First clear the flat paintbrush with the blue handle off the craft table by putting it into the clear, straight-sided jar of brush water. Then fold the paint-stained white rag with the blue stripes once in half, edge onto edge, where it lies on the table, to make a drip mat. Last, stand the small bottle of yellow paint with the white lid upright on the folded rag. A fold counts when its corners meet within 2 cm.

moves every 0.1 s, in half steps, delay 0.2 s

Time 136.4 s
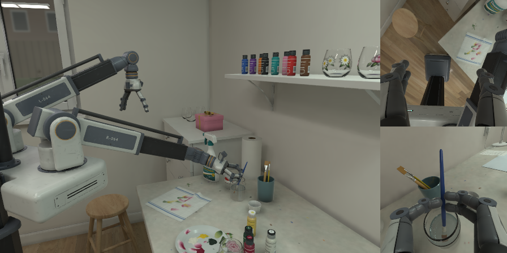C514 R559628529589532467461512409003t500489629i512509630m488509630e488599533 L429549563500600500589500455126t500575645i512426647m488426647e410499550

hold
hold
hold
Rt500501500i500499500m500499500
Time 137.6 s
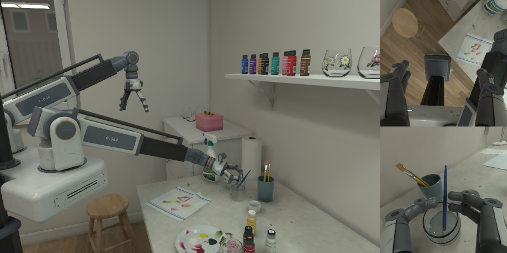C514 R559629529589532467461512409020t500480630i512517630m488517630e488600533 L429549563500600500589500455126t500575645i512426647m488426647e410499550

hold
hold
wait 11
R480476506505506498500 L499512493500510500500t500492500i500509500m500509500
R460454514510514498500 L501526487500522500500t500488500i500512500m500512500
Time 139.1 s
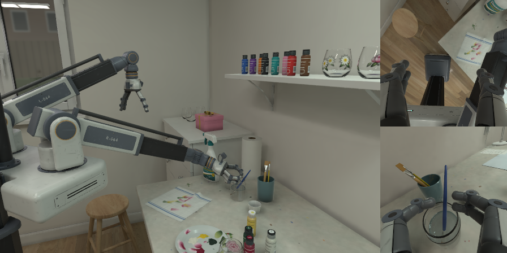C514 R559629529589532467461512409027t500477629i512522630m488522630e488600533 L429549563500600500589500455126t500575645i512426647m488426647e410499550

R448448513516524499500 L504540482500532500500t500489500i500511500m500511500
R446460506521530499500 L505546480500538500500t500491500i500511500m500511500
R452478495523532498500 L505548476500540500500t500493500i500511500m500511500
R457490488523532498500 L507548477501540498500t500494500i500511500m500511500
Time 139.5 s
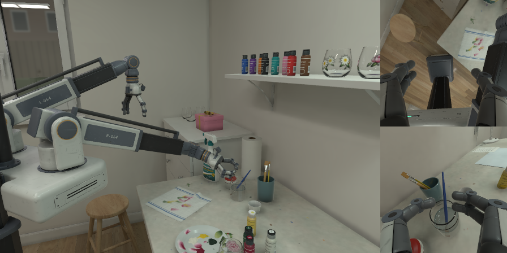C514 R551622531585535460451520415027t500477630i512522630m488522630e484594538 L430556561500600500581500441107t500563646i512439647m488439647e411503549

R462502482523532498500 L506548478501540498500t500494500i500511500m500511500
R466508479523532498500 L506550478500540500500t500494499i500511496m500511496
R466510478523532498500 L504550478500540500500t500493499i500511492m500511492
R466510478522532499500 L504550478500538500500t500492500i500513486m500513486
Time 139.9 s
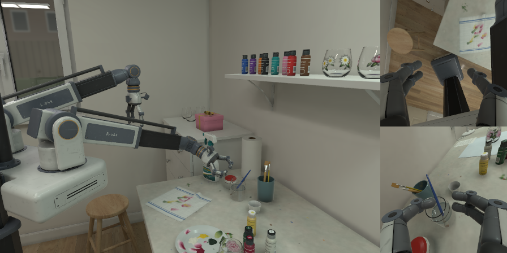C514 R542622528575541448435534433027t500477630i512522630m488522630e481589542 L432566557500600500560500420086t500555646i512452647m488452647e411512544

R466510478522532499500 L506548478498538499500t500491497i500512488m500512488
R467512476523532498500 L506548478498540499500t500490493i500511492m500511492
R467512476523532498500 L506550478500540500500t500491490i500510497m500510497
R465510475523532498500 L505550476501540498500t500488487i500506499m500506499
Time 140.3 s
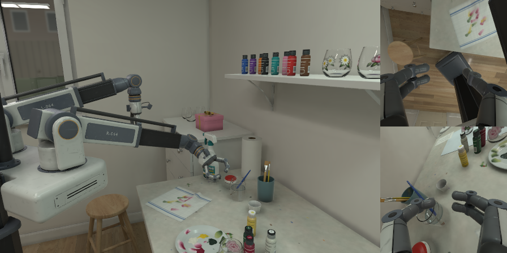C514 R536625524563550440422544455027t500477630i512522630m488522630e481587542 L434577552500600500536500407058t500544644i512469633m488469633e412521541

R467510476522532499500 L506548478501540498500t500490490i500505499m500505499
R467512476522532499500 L506548478500540500500t500492494
R467512476525532499500 L506548478500538500500t500494499
R465510475525532499500 L506550478500538500500t500495500
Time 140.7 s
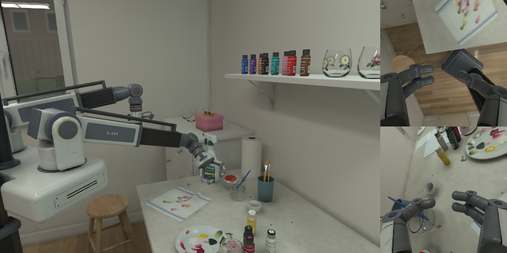C514 R529628519550560437416550481027t500477630i512522630m488522630e482585540 L435588548500600500508500400036t500530630i512477631m488477631e413530537

R465510475523532498500 L504550478500540500500t500495500
R467510476522532499500 L506548478500540500500t500497500
R467512476522532499500 L506548478499540497500
R467512476523532498500 L506548478498540499500
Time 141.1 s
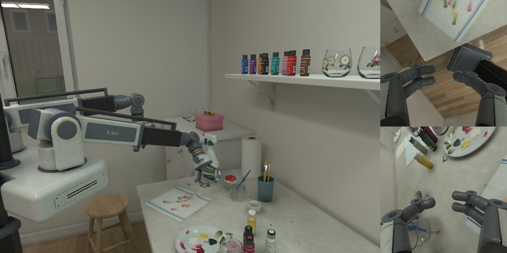C514 R522631514536570438415553509027t500477630i512522630m488522630e482582535 L437599544500600500479500402029t500524629i512478630m488478630e414539533

R465512475523532498500 L504550478500540500500
R466510473523530498500 L506550478500538500500
R466510473523530498500 L506548478501538498500
R465512475524532500500 L506548478501540498500
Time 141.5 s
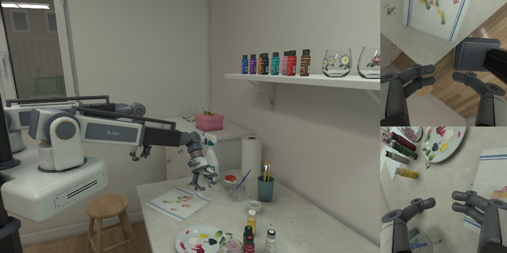C514 R515634509524579444421550537027t500477630i512522630m488522630e483580528 L439610539500600500453500412029t500524630i512478630m488478630e415547530

R465512475524532500500 L504550478500540500500
R465512475523532498500 L506550478500540500500
R466512473523532498500 L505548480500540500500
R466512473523532498500 L505548480498540499500
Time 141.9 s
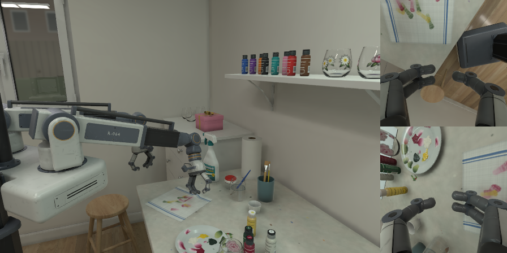C514 R508638504513588454433542561027t500477630i512522630m488522630e481578518 L440620535500600500430500429029t500524630i512478630m488478630e417556526

R466510473523530498500 L506548478498538499500
R465510475523530498500 L506550478500538500500
R465512475524532500500 L506550478500540500500
R466512473524532500500 L506550478501540498500
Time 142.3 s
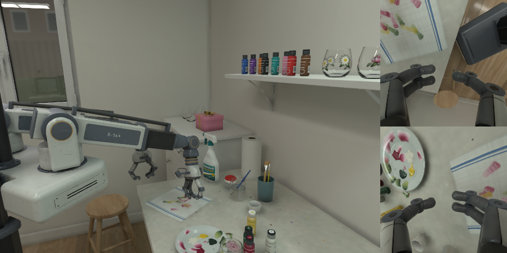C514 R501641499506594467449531580027t500477630i512522630m488522630e478577507 L442631531500600500413500451029t500524630i512478630m488478630e418565523

R464512472523530498500 L506550478501540498500
R464512474523530498500 L506546478500538500500
R464512474523532498500 L506540483500532500500
R465512475522530499500 L504530486498526499500
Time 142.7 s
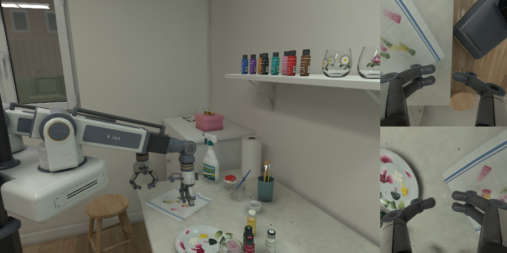C514 R494644494501598483469517593027t500477630i512522630m488522630e474576494 L444642527500600500402500478029t500524630i512478630m488478630e420574519

R471510477519526498500 L502516492
R477508483516520499500 L499504497500504500500
R485504489509512500500
hold
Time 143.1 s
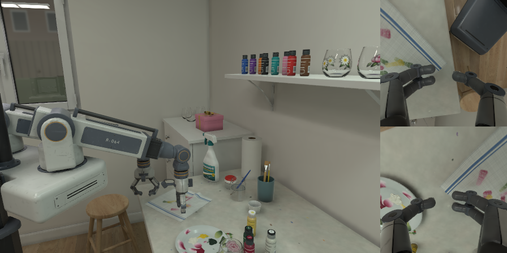C514 R488647489500600497488503599027t500477630i512522630m488522630e467577482 L445648524500600500400500493029t500524630i512478630m488478630e421580518

hold
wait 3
L496496500
hold
hold
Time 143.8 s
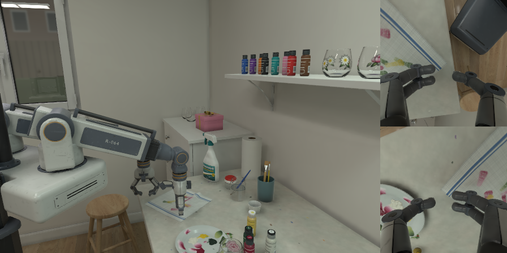C514 R487648488500600500491500600027t500477630i512522630m488522630e466577479 L445647524500600500400500493029t500524630i512478630m488478630e421580517

hold
R498516499 L498516499
R498536499 L496536498
R497546496 L495546497500498500500
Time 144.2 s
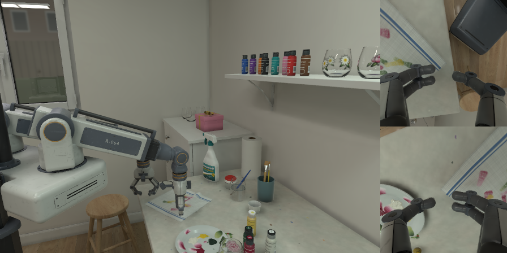C514 R487648488500600500491500600027t500477630i512522630m488522630e466577479 L444647524500600500400500493029t500524630i512478630m488478630e421580517

R497540496 L495540497
R496522498 L496524498
R498506499
L497498501
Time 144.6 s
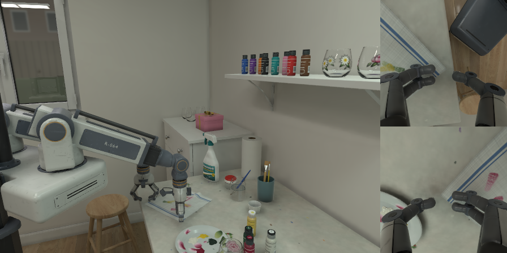C514 R487656488500600500491500600027t500477630i512522630m488522630e466584479 L444656524500600500400500492029t500524630i512478630m488478630e421587517

hold
R498498499 L498498499
R496506500 L499506497
R494514499 L501514494
R496518500 L502518496
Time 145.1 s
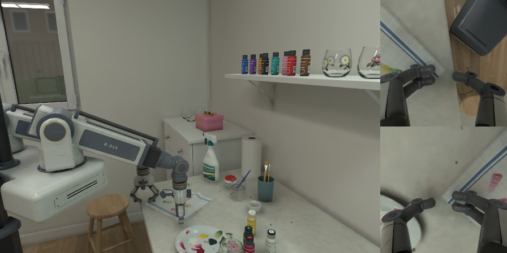C514 R487657488500600500491500600027t500477630i512522630m488522630e466585479 L444657524500600500400500492029t500524630i512478630m488478630e421588517

R497516501 L501516498
hold
Ri500501501m500501501 L497506501500498500500m500499501
Rm500501502 Li500499502m500499502
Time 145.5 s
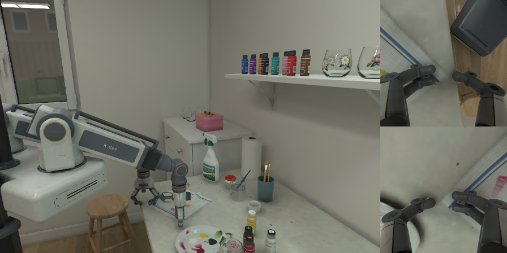C514 R486660488500600500491500600027t500477629i512521630m488521629e466588479 L444660523500600500400500492028t500523629i512479629m488479629e421590517

R498504499t500499501i500501502
Rt500504501i500497502m500498502 Lt500496501i500502502m500503502
R497504505t500505500i500496501m500496501 L502504501t500495500i500504501m500504501
R498504510i500496501m500496501 L508502502m500504501
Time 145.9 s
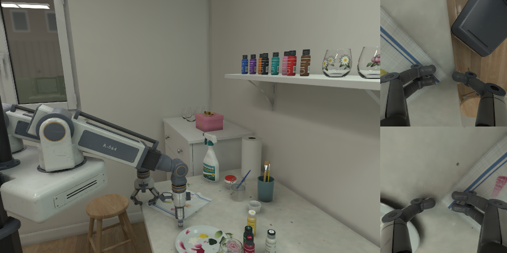C514 R486660488500600500491500600026t500477629i512521630m488521629e466588479 L444660523501600500400501491027t500523629i512479629m488479629e421590517

R498504514t500503500i500496501m500496501 L513502501t500497500i500504501m500504501
R498504514i500496501m500497501 L514502502t500497500i500504501m500504501
R498504514t500502501i500497502m500497502 L513502501i500503501m500504501
R499504511t500503501i500497502m500497502 L508502502t500497500i500503501m500503501
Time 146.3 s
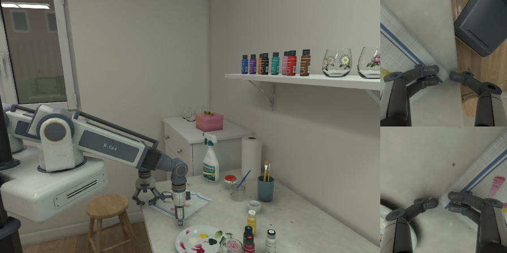C514 R486660490500600500491500600015t500482629i512514629m488515629e466588480 L446660524500600500400500491016t500518629i512485629m488486629e423590517

Rt500503501i500497502m500497502 L504502500t500497501i500503502m500503502
R498504504t500504500i500497501m500497501 Lt500496501i500503502m500503502
Rt500504500i500496501m500496501 Lt500496500i500503501m500504501
Rt500504500i500496501 Lt500496500i500504501m500504501
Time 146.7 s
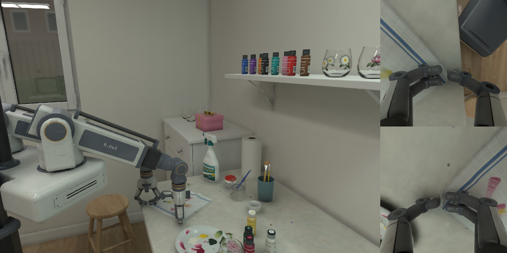C514 R486660491500600500491500600006t500486629i512509630m488509629e466588482 L448660524500600500400500491007t500514629i512490629m488491630e425590517

Rt500504501m500497502 Lt500496500i500504501m500504501
Rt500504501i500497502m500497502 Lt500496500i500504501m500504501
Ri500496501m500497501 Lt500496500i500504501m500504501
Rt500504500i500501501m500496501 Lt500496500i500504501m500504501
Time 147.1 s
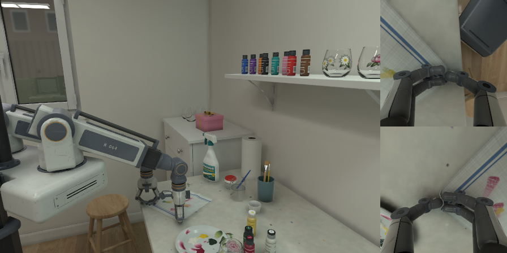C514 R486660492500600500491500600000t500490629i512505630m488505629e466588482 L448660524500600500400500491000t500510629i512495630m488496630e425590517

Rt500502499i500499500m500499500 Lt500495500i500504501m500500501
Rt500505497i500496498m500497498 Lt500499499i500501500m500501500
Rt500507495i500494497m500495497 Lt500496497i500503498m500504498
Rt500508495i500493497m500494497 Lt500493495i500505497m500507497
R500500500t500507496 L498498504t500492494i500506496m500508496
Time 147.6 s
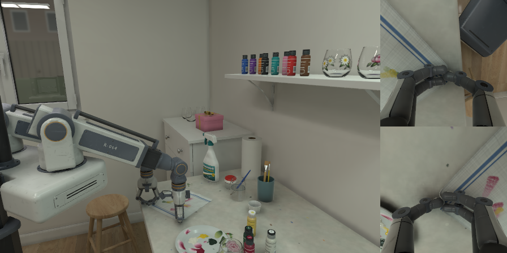C514 R486660492500600500491500600000t500491629i512505630m488504630e466588482 L448659524500600500400500491000t500507630i512498631m488497631e425590517

R502492501500502500500 L498492504500498500500t500492495
R505480504500506500500 L502480505500494500500
R506468507500508500500 L504468506500492500500
R506462507500508500500 L505462509500492500500
R504462506500508500500 L503462508500492500500
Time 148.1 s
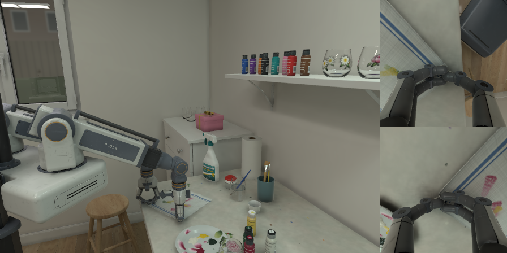C514 R486659492500600500493500600000t500492629i512504630m488504630e466587482 L448658524500600500401500489000t500507630i512498630m488498630e425589517

R502472505500506500500 L502472505500494500500
hold
Li500505497
hold
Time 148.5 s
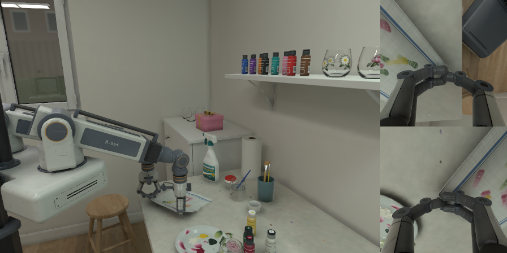C514 R487652494500600500499500600000t500492629i512503630m488504630e466581483 L449651525500600500401500484000t500507630i512498630m488498631e426583519

hold
R503490504500508500500 L504490506500494500500
R508478511500518500500 L510480511500484500500
R515468520500526500500 L517468519500474500500
R518462524500532500500 L520462523500468500500
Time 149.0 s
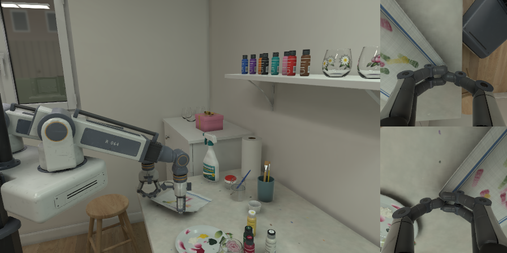C514 R487651494500600500501500600000t500492629i512503630m488504630e467581484 L449651526500600500402500482000t500507630i512498630m488498631e426583519

R519458525500536500500 L523458526500466500500
R519456525500538500500 L526458525500466500500
R522462528500538500500t500507495 L527462528501464498500i500505497
R525468532498538499500 L528468531501464498500
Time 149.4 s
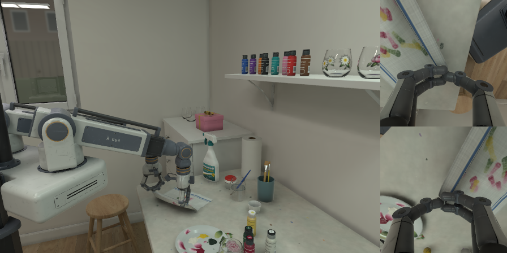C514 R491644498499600500522500597000t500492629i512503630m488503630e470575487 L454644530500600500407500462000t500507630i512499630m488498631e430577523

R529476533498538499500 L529476533500464500500
R530480534501538498500 L530480534500466500500
R529482536501538498500 L529482536500466500500
R529482536500538500500 L529482536500464500500
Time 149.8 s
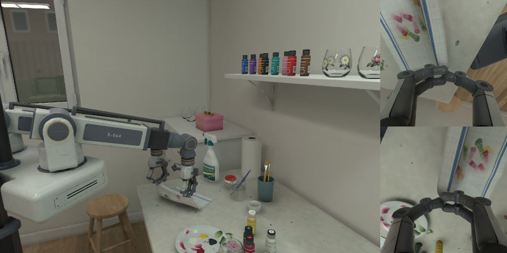C514 R496638505500600499548501588000t500492629i512503630m488503630e475571493 L460637537500600500420500440000t500506629i512499630m488498631e436572529

R531484537500538500500 L531484537501464498500
R532484535501538498500 L532484535501464498500
R529492533501538498500 L529492533502464496500
R525502532500536500500 L525502532502466492500
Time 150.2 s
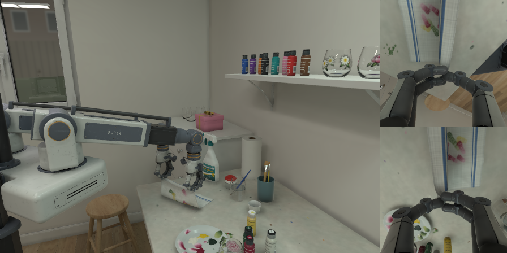C514 R503635512500600500570501571000t500492629i512503630m488503630e482569500 L466634544500600500438500422000t500506629i512499630m488498631e443570535

R526510530500536500500 L524510529503466488500
R524514529501538498500 L524514529502466486500
R523516526501538498500 L524516529503464484500
R523518526500536500500 L522518528503464484500
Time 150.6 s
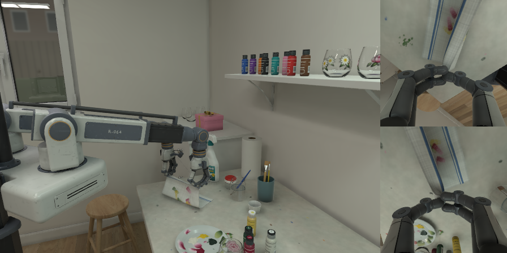C514 R509635519500600500586500551000t500492629i512503630m488503630e488569506 L472634551505600501459503409000t500506629i512499630m488498631e446570541

R525522527500536500500 L522522528505466485500
R523530526501536498500 L520530527503466484500
R520542523501534498500 L518544524501468483500
R518554517500530500500 L513556519501472483500
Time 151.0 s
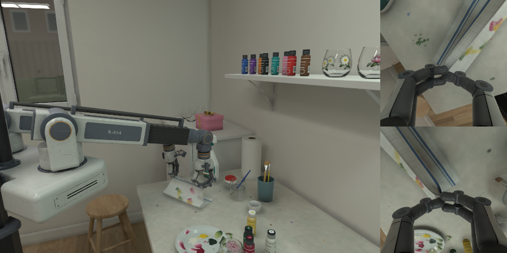C514 R514640525500600500597500526000t500492629i512503630m488503630e494573512 L478639557514599506484508402000t500506629i512499630m488498631e446574544

R513558510500520500500 L508558515503482484500
R509554504501510498500 L502554510505492485500
R502536501 L497536505505498489500
R498514499
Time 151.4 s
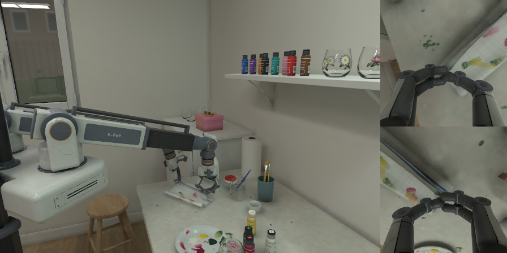C514 R518650529500600500600500505000t500492629i512503630m488503630e498583516 L482650562524597510504510401000t500506629i512500630m488498631e445585545

hold
R498496499 L496496498501500498500
hold
L498498499
